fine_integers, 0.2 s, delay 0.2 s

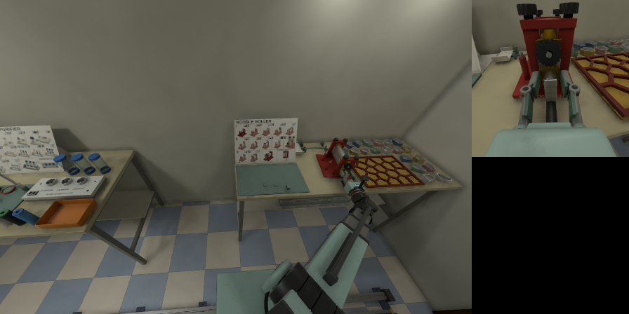R 597 -528 71, 98 -20 -7, -20 -98 2, 37. Base. Camera 37 165 791, 72 -5 -69, -6 -100 0
59731,-52784,7143,21882,-2001,20329,3744,0,0,0

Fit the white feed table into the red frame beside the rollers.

59147,-52675,7052,21880,-2004,20320,3847,0,-1,0
